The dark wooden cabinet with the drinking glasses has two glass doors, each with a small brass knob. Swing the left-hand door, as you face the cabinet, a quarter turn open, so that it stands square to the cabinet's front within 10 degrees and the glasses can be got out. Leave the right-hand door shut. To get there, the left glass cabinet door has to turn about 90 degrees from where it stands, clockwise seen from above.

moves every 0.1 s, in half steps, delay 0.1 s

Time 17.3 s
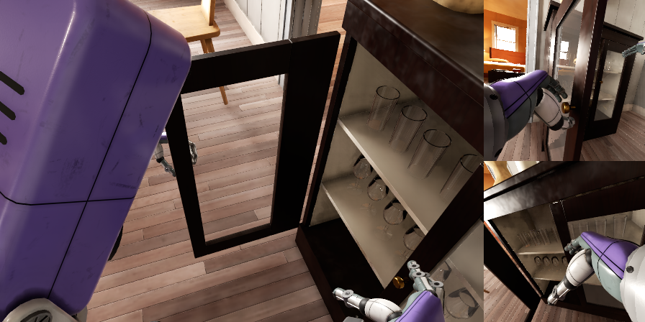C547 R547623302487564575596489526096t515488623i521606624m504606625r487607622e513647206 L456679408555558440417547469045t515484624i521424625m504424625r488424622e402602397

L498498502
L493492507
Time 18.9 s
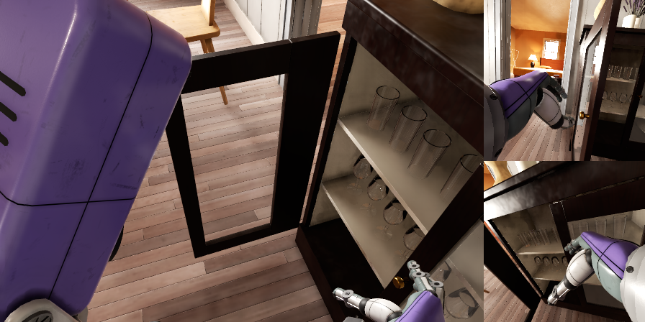C547 R547623302487564575596489526096t515488623i521606624m504606625r487607622e513647206 L434665414576557469438547437045t515483624i521424625m504424625r488423622e401586395

hold
hold
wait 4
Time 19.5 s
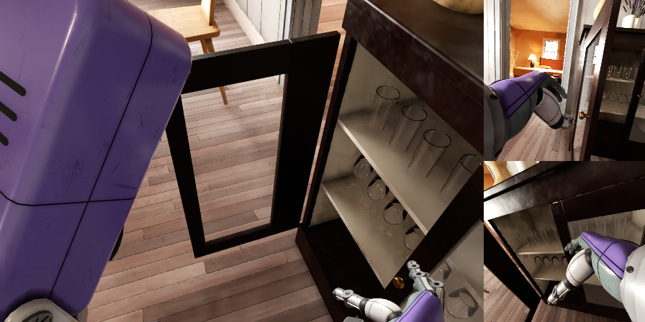C547 R547623302487564575596489526096t515488623i521606624m504606625r487607622e513647206 L435665414576557469438547437045t515483624i521424625m504424625r488423622e401586395

hold
hold
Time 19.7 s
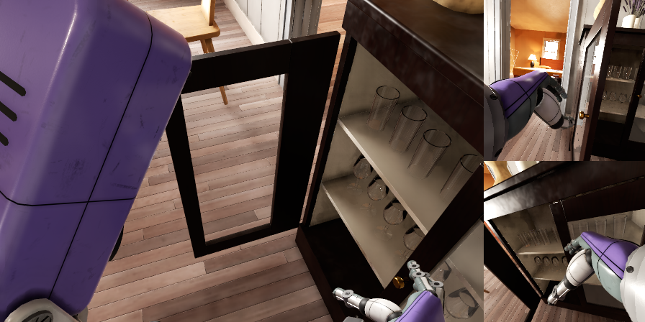C547 R547623302487564575596489526096t515488623i521606624m504606625r487607622e513647206 L435666414576557469438547437045t515483624i521424625m504424625r488423622e401586395

hold
hold
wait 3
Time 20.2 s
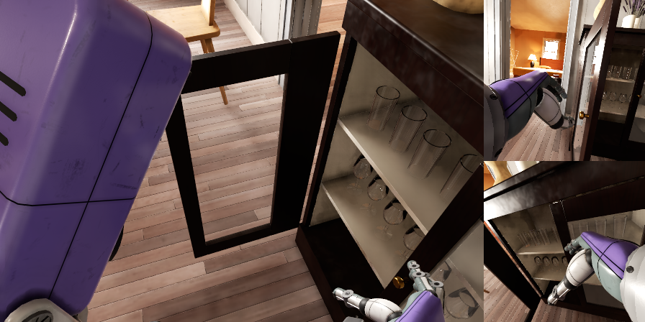C547 R547623302487564575596489526096t515488623i521606624m504606625r487607622e513647206 L435666414576557469438547437045t515483624i521424625m504424625r488423622e401586395

done
